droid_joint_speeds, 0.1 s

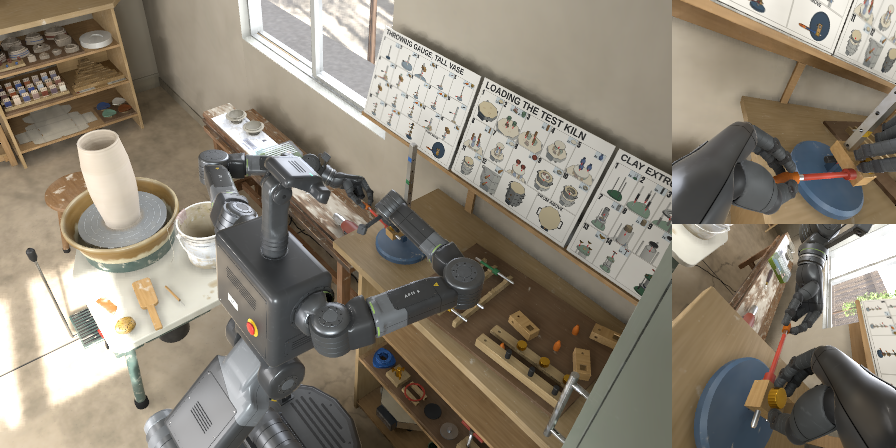R joints 103 20 -88 107 65 -60 8, 488 72 111, 45 -10 -89, 21 98 -1, 23, tips 16 29 124, 24 68 125, 6 66 125, -10 43 56, -22 42 50. L joints 69 76 -70 106 129 -28 18, 500 227 85, -5 -86 -51, -100 5 0, 8, tips 16 -36 124, 23 -57 125, 6 -60 126, -10 -43 56, -22 -42 51. Torso joints 219. Base. Camera -438 -893 1315, 44 60 -67, 81 -59 0

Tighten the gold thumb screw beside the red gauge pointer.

[-0.18, 0.15, 0.15, -0.43, 1.51, 0.32, -2.46, 0.73, 0.000, 0.000, 0.000, 0.000, 0.000, 0.000, 0.000, 0.000, 0.000, 0.000, 0.000, 0.000, 0.000, 0.000, 0.000, -0.01, -0.01, 0.00, -0.01, 0.01, 0.00, -0.02, 1.00, 0.000, 0.000, 0.000, 0.000, 0.000, 0.000, 0.000, 0.000, 0.000, 0.000, 0.000, 0.000, 0.000, 0.000, 0.000, 0.003, 0.000, 0.000, 0.00]
